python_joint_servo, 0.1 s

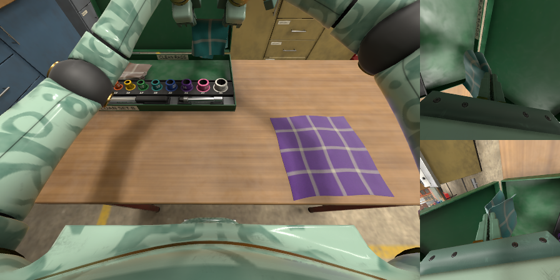R joints 109 13 -82 64 82 -78 -15, 758 -53 181, 69 14 -71, -71 1 -70, 3. L joints 91 5 -45 64 62 -98 -24, 759 57 182, 69 -14 -71, 72 0 70, 4. Torso joints 219. Base. Head 0 60. Camera 187 0 384, 50 0 -87, 0 -100 0
right.servo_j([1.896, 0.232, -1.432, 1.125, 1.439, -1.363, -0.270])
right.gripper.move(0.003)
left.servo_j([1.589, 0.081, -0.790, 1.114, 1.087, -1.710, -0.420])
left.gripper.move(0.004)
torso.move(0.219)
base.move(0.000, 0.000, 0.000)
head.move(-0.001, 1.051)

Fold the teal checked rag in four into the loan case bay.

right.servo_j([1.892, 0.233, -1.433, 1.122, 1.425, -1.352, -0.276])
right.gripper.move(0.000)
left.servo_j([1.592, 0.079, -0.792, 1.104, 1.072, -1.693, -0.423])
left.gripper.move(0.000)
